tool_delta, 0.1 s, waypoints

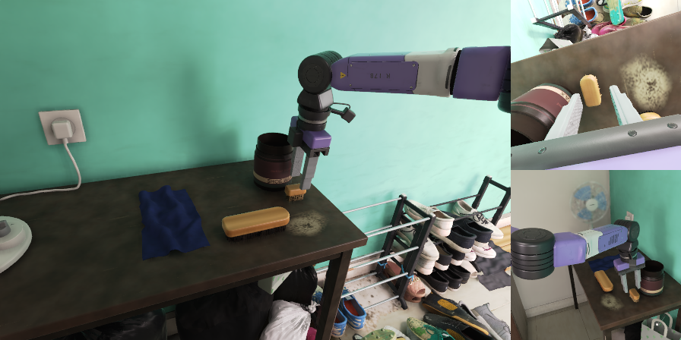R 127 372 650, -4 99 10, 33 11 -94, 45. Camera 443, 2 48 88, 100 -4 0

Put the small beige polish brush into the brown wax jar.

R500495500501500500500
